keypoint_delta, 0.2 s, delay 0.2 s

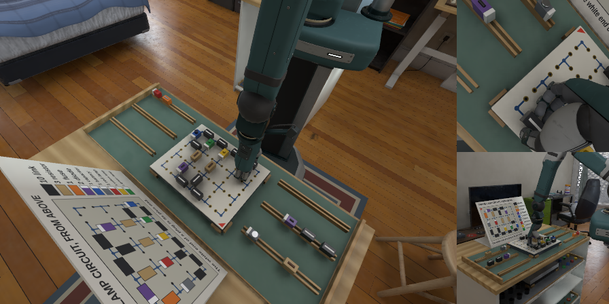R 105 538 344, 34 80 49, -46 60 -66, 11, tips 18 48 120, 23 73 99, 5 74 104. Base. Camera 599, 4 83 56, 100 -5 0

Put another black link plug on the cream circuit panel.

R500501500502497503498503497t497490503i500500500m500499500 B500500500
